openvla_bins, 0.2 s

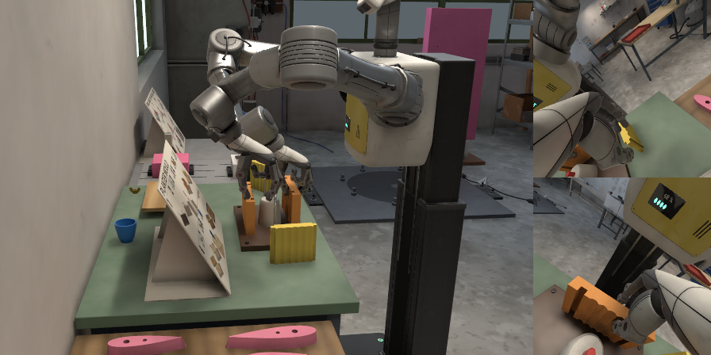R 76 38 1572, -2 93 36, 99 -3 13, 18, tips 15 31 134, 26 65 136, 6 66 135, -11 47 60. L -20 39 1311, -2 95 31, -99 2 -10, 35, tips 14 -25 134, 26 -76 136, 7 -76 135, -11 -43 71. Base. Camera 1448, 1 -95 -31

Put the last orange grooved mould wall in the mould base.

128 130 129 128 130 129 7 128 128 129 128 128 128 128 128 128 128 128 128 128 128 128 128 128 128 85 128 128 128 128 128 128 128 128 128 128 128 128 128 128 128
